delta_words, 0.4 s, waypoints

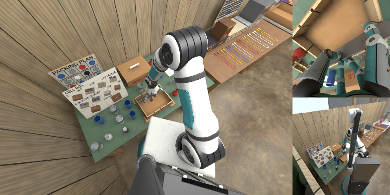R 51 843 433, 6 100 8, -54 -4 84, 0, tips 0 -7 144, 89 -29 145, 5 6 144, -6 6 145, -89 -29 145. Base. Camera 965, 0 90 43, 100 0 0

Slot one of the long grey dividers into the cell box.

R left 2 down 7 tipaway 0 open 17t500521484i500500500m484480481r517480480l500500500
